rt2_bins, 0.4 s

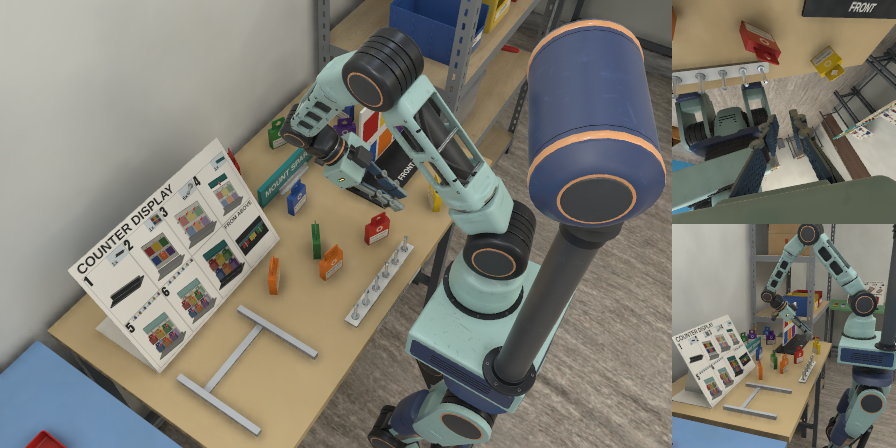R 291 -132 1002, -63 -34 -69, 32 -93 17, 22. Base. Camera -75 672 2018, 34 -52 -79, -84 -55 0

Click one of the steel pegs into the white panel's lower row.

0 113 124 84 159 100 84 214 128 128 128
